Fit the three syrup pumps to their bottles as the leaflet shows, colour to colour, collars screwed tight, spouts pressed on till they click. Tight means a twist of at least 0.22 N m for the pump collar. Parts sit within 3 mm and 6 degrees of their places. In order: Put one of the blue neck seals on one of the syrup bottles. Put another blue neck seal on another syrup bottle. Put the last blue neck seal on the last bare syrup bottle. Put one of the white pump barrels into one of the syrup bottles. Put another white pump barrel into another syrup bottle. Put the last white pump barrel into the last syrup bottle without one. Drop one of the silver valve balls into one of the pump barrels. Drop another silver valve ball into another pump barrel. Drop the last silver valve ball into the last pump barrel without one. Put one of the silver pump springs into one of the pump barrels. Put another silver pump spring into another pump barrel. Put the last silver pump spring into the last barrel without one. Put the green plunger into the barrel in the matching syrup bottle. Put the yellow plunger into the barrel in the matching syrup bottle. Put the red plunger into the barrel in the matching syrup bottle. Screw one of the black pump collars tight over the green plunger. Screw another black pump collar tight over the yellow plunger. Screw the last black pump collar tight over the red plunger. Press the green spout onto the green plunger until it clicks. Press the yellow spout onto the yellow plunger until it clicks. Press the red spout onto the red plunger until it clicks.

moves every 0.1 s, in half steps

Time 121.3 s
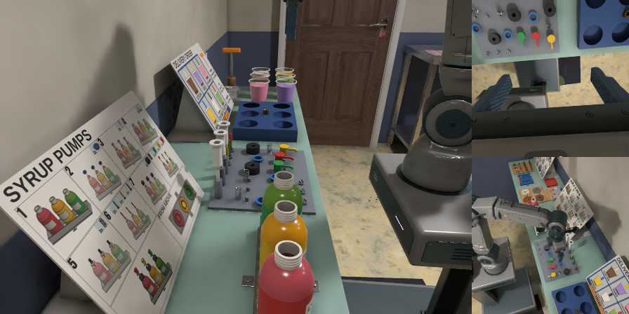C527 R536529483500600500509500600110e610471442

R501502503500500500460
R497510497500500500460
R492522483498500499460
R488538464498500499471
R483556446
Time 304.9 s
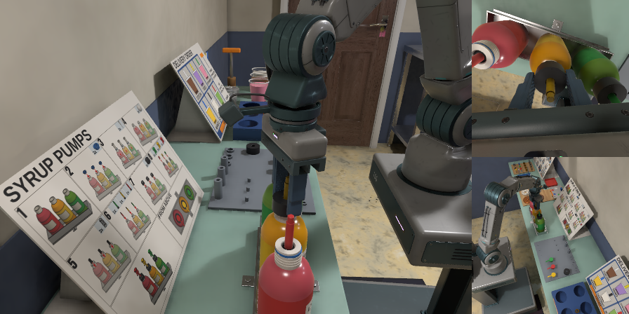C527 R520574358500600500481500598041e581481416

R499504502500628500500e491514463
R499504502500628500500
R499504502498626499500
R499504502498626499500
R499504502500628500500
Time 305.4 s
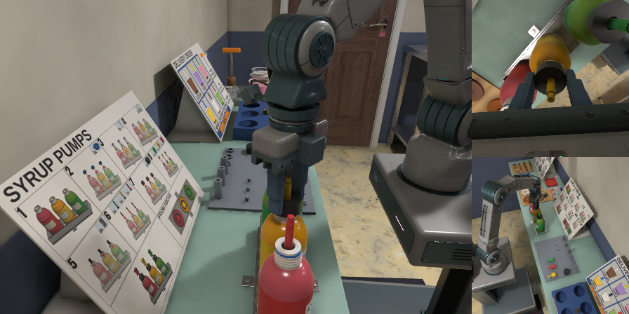C527 R520574358500600500572500569041e584480413

R498504504500628500500
R498504504500628500500
R498504504500628500500
R498504504500620500515
R498504504500578500511
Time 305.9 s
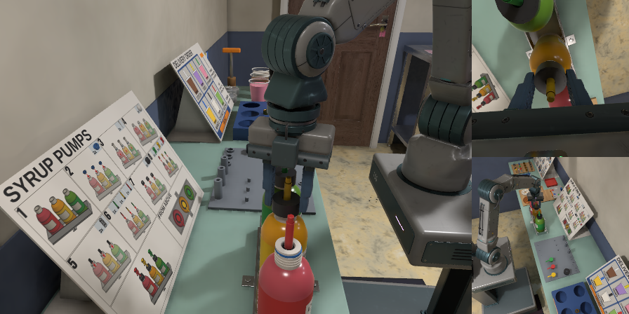C527 R520575358500600500590500456055e587480408

hold
hold
R501500503500500500500
hold
hold
hold
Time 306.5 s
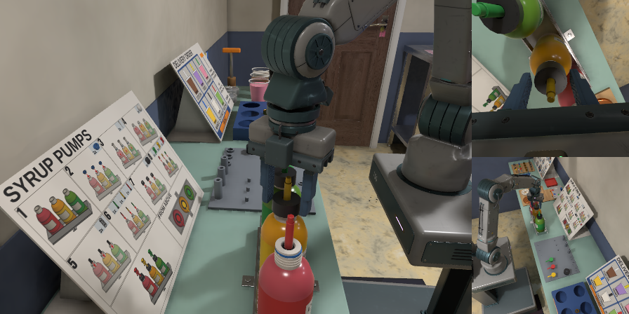C527 R520575358500600500583500444052e588481407

R500502504500450500500
R501502503500400500500
R498502504498374499500
R499502502498374499500
R499502502500374500500
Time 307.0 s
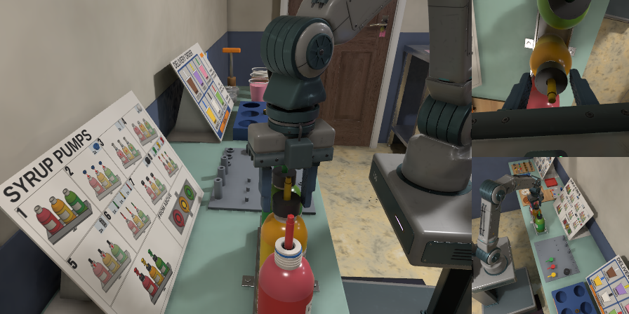C527 R519575358500600500596500529052e585480410

R501502503500372500500
R501502503500372500500
R500502504498374499500
R500502504498374499500
R500500504500374500500
